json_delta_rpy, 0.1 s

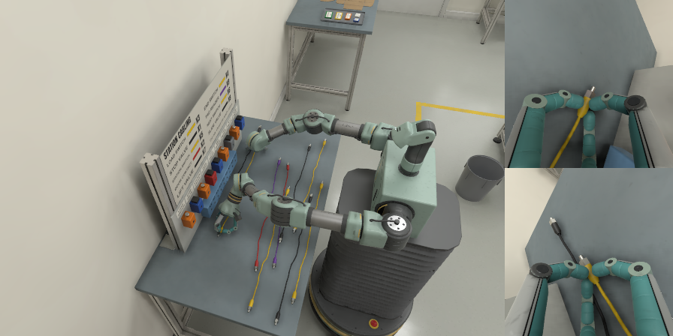R 692 -338 10, 20 -65 -74, -21 71 -68, 11, tips 0 -9 131, 13 6 133, -16 6 132. L 686 221 11, 25 64 -73, 26 68 68, 13, tips 0 9 133, 14 -9 133, -16 -9 133. Base. Camera 265 911 1299, 23 -62 -75, -95 -31 -3

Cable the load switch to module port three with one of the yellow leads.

{"right": {"grip": 0.00, "middle": {"middle_x": 0.0, "middle_y": -1.1, "middle_z": -0.9}}, "left": {"grip": 0.00, "thumb": {"thumb_x": 0.0, "thumb_y": -1.2, "thumb_z": 0.0}, "index": {"index_x": -1.0, "index_y": 0.8, "index_z": 0.1}, "middle": {"middle_x": 1.0, "middle_y": 0.8, "middle_z": 0.1}}}
